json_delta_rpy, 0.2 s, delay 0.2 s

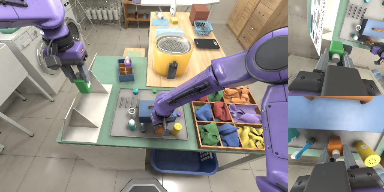R 414 -81 74, 0 0 -100, 25 -97 0, 38. L 453 223 381, 0 0 -100, 0 -100 0, 38. Base. Head 0 52. Camera 125 0 699, 62 0 -79, 0 -100 0

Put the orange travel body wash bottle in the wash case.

{"right": {"position": {"x": 1.3, "y": -0.1, "z": 17.0}, "grip": 0.30}, "left": {"grip": 0.30}}
